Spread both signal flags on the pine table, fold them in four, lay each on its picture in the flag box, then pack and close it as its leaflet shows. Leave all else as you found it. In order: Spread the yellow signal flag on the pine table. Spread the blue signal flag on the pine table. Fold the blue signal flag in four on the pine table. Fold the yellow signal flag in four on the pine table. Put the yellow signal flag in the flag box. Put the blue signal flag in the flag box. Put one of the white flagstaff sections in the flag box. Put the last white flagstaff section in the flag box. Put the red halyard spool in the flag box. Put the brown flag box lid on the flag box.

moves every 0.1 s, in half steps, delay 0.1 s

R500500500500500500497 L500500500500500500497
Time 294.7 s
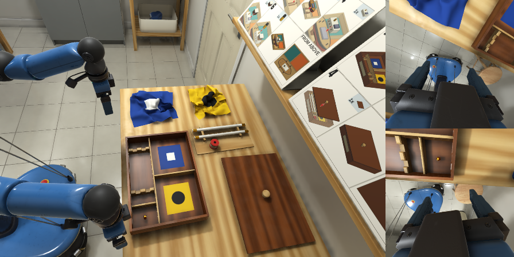C552 R464681288500600500544500410094e386638297 L434662395500600500544500410094e358628397

R494496508501500498500 L493498502501500496500
R484492518502500497488 L484498505501500486488
R467488537503500492500 L468498509505500481500
R452480557504500488484 L454498515506500482491
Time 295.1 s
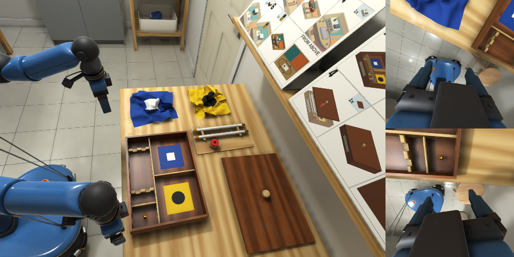C552 R462680291502600501544500410083e384639298 L432662396507600501544498410082e355630397

R441476571506500485500 L444498518507500488500
R438474576508500486490 L438498518507500490490
R436476577508500486500 L438498518508500493500
R438476578509500484491 L438498518508500493491
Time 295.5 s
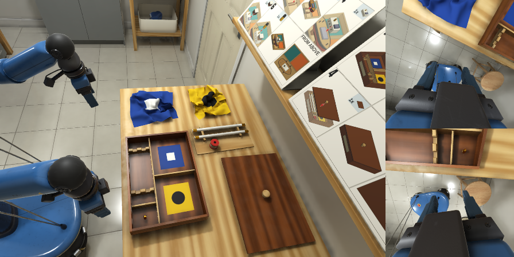C552 R449674306513599505544499410063e368643301 L420661400517598506544498410063e340638397

R438476578509500484500 L438498518507500490500
R436476577508500486491 L438498518507500488491
R436474577509500484500 L437496520508498486500
R436474577509500484491 L438496518508500486491
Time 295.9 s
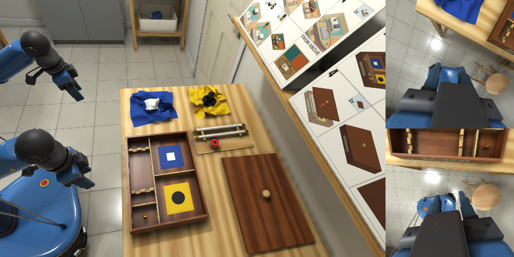C552 R435669324525596511544499410045e351644300 L406660404525596512544499410045e324642398

R438474578509498484500 L438498518508500486500
R438474578509498484491 L438498518508500486491
R439476577508500486500 L441498518508500486500
R442476574510500487497 L444496518508500486497
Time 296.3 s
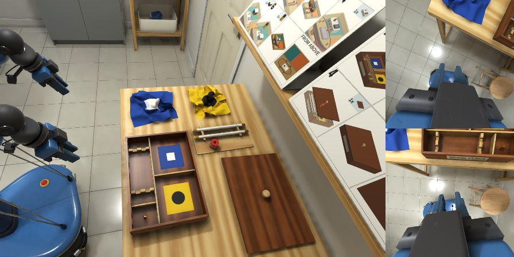C552 R421663341536592517544499410026e339642292 L392660408536592517544500410027e303644398

R452480559508500489500 L454496515506500489500
R469486541505500494500 L467498510503500492500
R483494525502500497500 L484500505502500494500
L494500501
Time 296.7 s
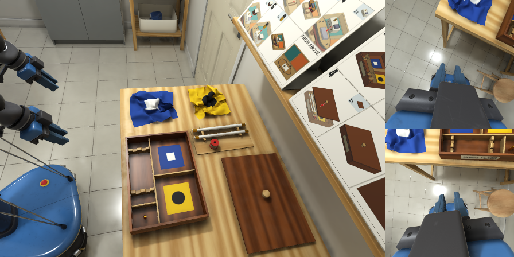C552 R412659352543588520543500410023e340641284 L383659411543588520544500410024e287641397

L500500500
R500500500
hold
B500501499
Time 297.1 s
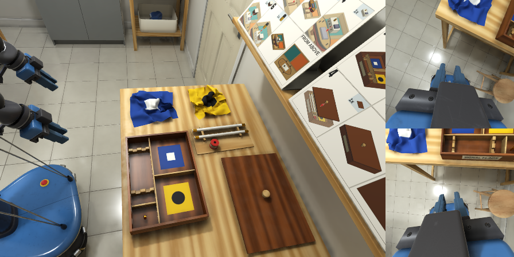C552 R411659353543588521543500410023e341641284 L383659411543588521544500410024e285641397

B501504497
B502507494
B502511492
B503514489
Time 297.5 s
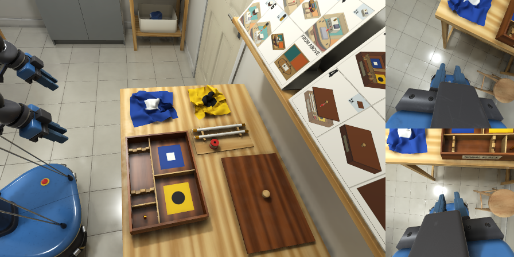C552 R411659353543588520542500409023e340641285 L383659412544588520543500409024e285641399

B504518486
B505521483
B506525480
B507528477
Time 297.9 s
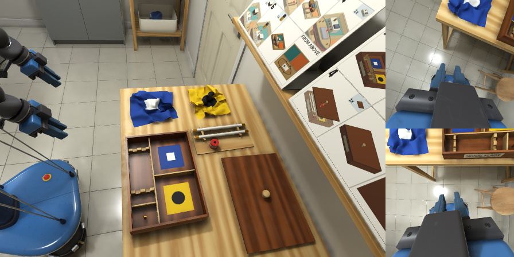C552 R410659357544588518538500408023e336641292 L385659417545588518538500408024e286641408

B508531475
B509534472
B509537470
B510540468
